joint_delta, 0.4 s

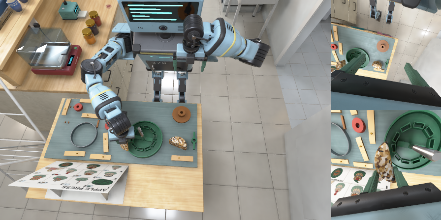R joints 137 18 -110 64 104 -92 26, 629 -183 164, 4 -17 -98, -26 95 -17, 41. L joints 151 29 -71 101 131 -116 87, 344 123 396, 0 0 -100, 0 100 0, 110. Torso joints 409. Base. Camera 893 87 1051, -45 -7 -89, -8 100 -4

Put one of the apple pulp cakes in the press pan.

R453386534406481456187490 B500500500
